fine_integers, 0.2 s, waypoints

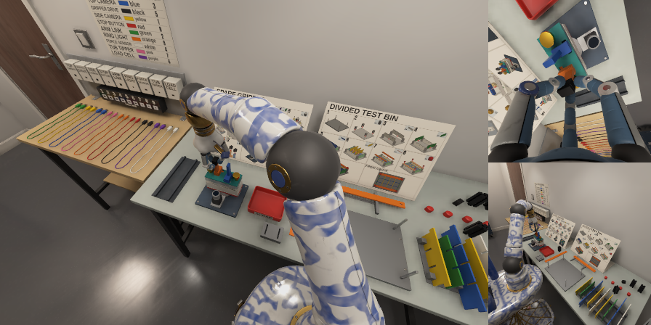R 407 425 976, 10 -3 -99, -48 87 -8, 16, tips 0 -16 147, 14 9 147, -13 9 148. Base. Camera 14 178 1477, 63 22 -75, 33 -94 0
40698,42463,97627,-7688,29537,-838,1633,0,-1637,14663,1357,859,14712,-1327,907,14768,0,0,0

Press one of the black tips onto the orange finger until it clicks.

40715,42425,98057,-7713,29625,-786,1898,0,-1735,14666,1429,969,14826,-1481,1013,14834,-2,-7,-1
